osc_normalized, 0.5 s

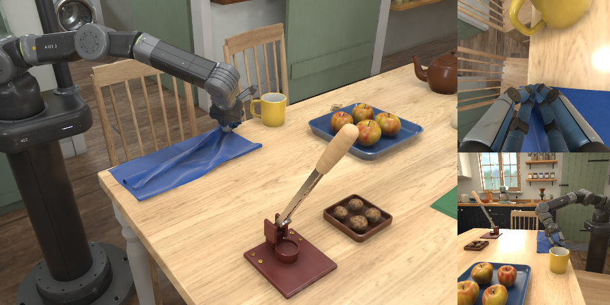R 436 514 29, -48 37 -80, 52 -61 -60, 1, tips 0 -6 148, 8 1 150, 3 10 151, -8 -1 152. Camera 1381 -106 603, -72 47 -51, 56 82 -4

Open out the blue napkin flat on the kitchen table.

[-0.012, -0.002, -0.016, -0.037, -0.253, 0.013, 1.00, 0.000, 0.000, 0.000, 0.000, 0.000, 0.000, 0.000, 0.000, 0.000, 0.000, 0.000, 0.000]
